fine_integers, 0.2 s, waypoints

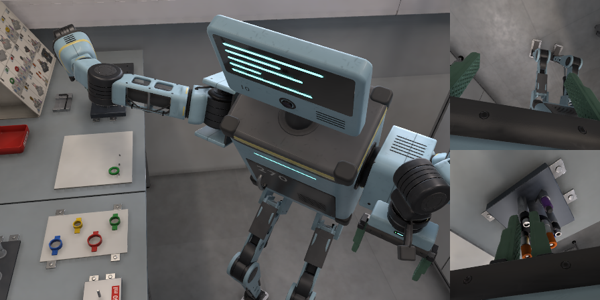R 55 -805 88, -14 15 -98, -94 -34 8, 13. L 319 292 244, 0 0 -100, 0 -100 0, 110. Base. Camera 909 260 951, -65 -38 -66, -53 85 3
5501,-80507,8798,-25213,17732,3202,1303,31865,29179,24391,31413,-4,3,11000,0,0,0

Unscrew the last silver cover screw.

5403,-80484,8797,-24414,18838,3261,3,31867,29179,24397,31412,-4,6,11000,0,5,0
